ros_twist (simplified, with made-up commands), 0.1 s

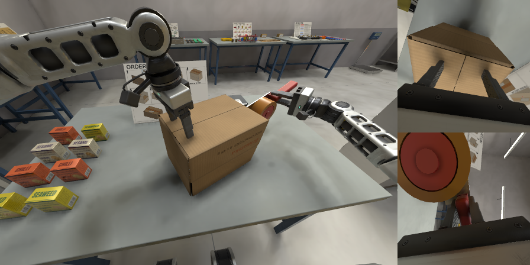R 602 -407 187, 81 58 -7, -13 29 95, 22. L 416 -1 222, 8 -15 -99, 89 46 0, 81. Base. Head -8 42. Camera 123 -12 451, 74 -10 -67, -14 -99 0

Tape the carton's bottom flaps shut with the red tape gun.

right_twist: {linear: {x: 0.000, y: 0.001, z: 0.068}, angular: {x: 0.09, y: 0.03, z: -0.03}}
right_gripper: {position: 0.012}
left_twist: {linear: {x: 0.000, y: 0.000, z: 0.000}, angular: {x: 0.00, y: 0.00, z: 0.00}}
left_gripper: {position: 0.080}
cmd_vel: {linear: {x: 0.000, y: 0.000}, angular: {z: 0.00}}
head: {pan: 0.00, tilt: 0.00}
